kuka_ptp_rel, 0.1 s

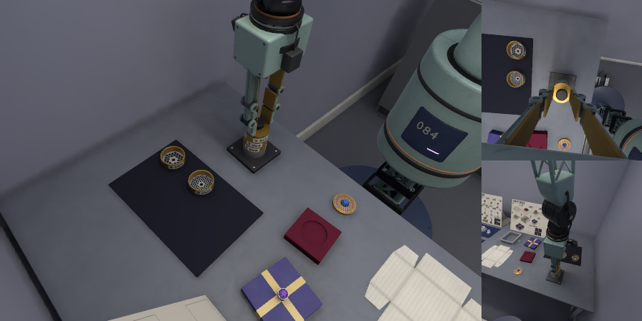R joints 31 35 133 -1 13 59, 500 -287 901, 0 0 -100, -100 -1 0, 44. Torso joints 152. Camera 920 43 1422, -46 -41 -79, -73 68 7

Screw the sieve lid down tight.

PTP_REL {A1 -0.09, A2 0.00, A3 0.12, A4 -0.87, A5 -0.32, A6 -7.06}
